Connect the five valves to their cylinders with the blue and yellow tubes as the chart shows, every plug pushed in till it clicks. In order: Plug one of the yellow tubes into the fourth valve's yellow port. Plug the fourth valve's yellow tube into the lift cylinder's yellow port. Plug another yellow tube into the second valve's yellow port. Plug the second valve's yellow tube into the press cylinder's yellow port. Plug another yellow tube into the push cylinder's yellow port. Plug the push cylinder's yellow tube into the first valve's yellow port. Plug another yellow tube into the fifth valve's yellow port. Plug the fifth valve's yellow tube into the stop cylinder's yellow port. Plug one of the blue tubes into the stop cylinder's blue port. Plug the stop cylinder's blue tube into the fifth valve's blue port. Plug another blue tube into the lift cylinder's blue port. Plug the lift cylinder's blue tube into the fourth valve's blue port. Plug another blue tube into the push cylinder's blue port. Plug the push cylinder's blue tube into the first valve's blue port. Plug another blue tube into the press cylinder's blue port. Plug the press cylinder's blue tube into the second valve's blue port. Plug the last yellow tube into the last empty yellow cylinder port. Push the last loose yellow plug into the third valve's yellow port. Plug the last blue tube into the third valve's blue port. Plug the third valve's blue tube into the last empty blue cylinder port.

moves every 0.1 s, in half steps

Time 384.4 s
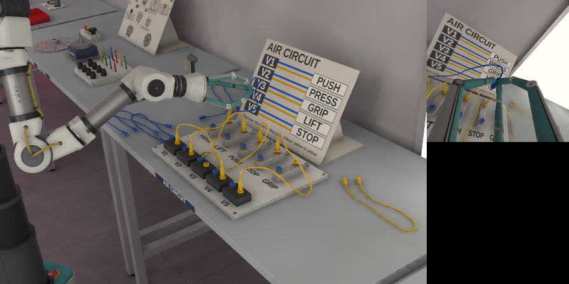C529 R514669628590526534537494407004t500487698i506504697m498505698e364682588

R519620434493526473500t500520493i478487489m521484489
R511624455491524475500t500523491i475485487m524482486
R503616476492518483500t500525489i471483484m527480483
R499604492t500524491i474484486m525482485
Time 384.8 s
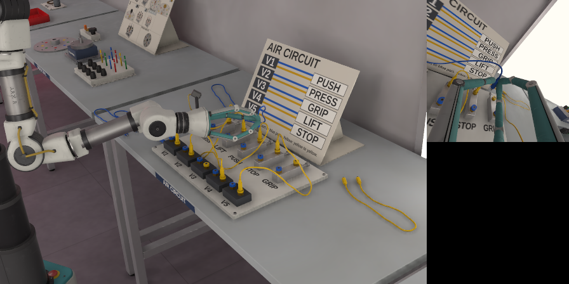C529 R517688618597515521523487404004t500488698i505504697m498505697e356686601

R498586498498504496500t500518494i480488490m519485490
R498572498
R498554500
R498538500
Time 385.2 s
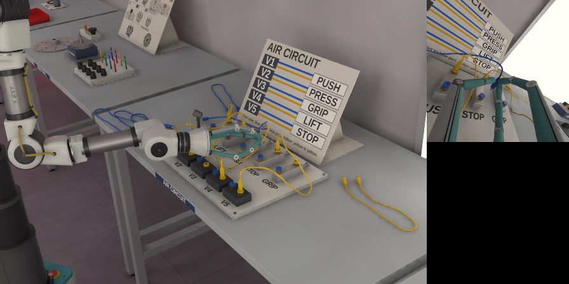C529 R517701617597513520521485403004t500487698i506504697m498505698e355687604

R498520502
hold
hold
hold
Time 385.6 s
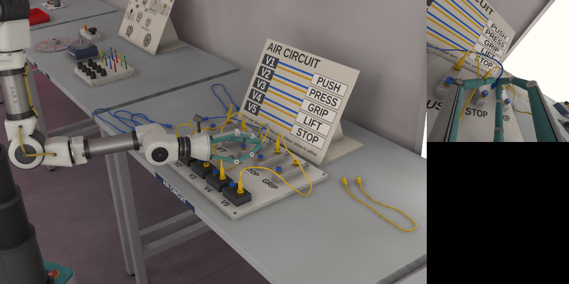C529 R517704617597513520521485403004t500487698i506504697m498505698e355687604

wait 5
R498500502504502500500
R498504502510502503500
R496508502516502504500
R496510502518502504500
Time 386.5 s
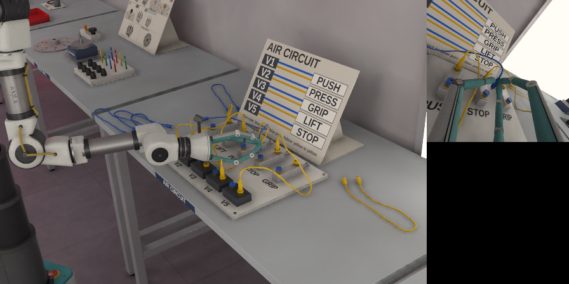C529 R517705617597514519521490403004t500487698i506504697m498505698e355687605

R494510501520502504500
R496510502516502504500
R500508500512502503500
R504506500
